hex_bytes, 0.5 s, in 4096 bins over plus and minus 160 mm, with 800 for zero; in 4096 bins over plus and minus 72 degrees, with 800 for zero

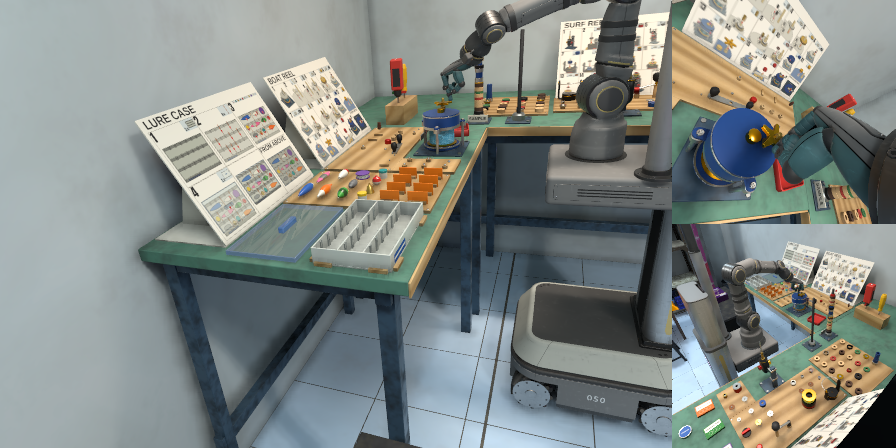R 300 275 1386, -4 100 5, -63 -7 78, 0, tips 19 37 68, 15 39 104, 5 36 63. Base. Camera 1223, -5 42 91, 99 11 0

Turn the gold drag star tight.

95691B82D800800800FFF7F37F77FF8087F87FD800800800800800800
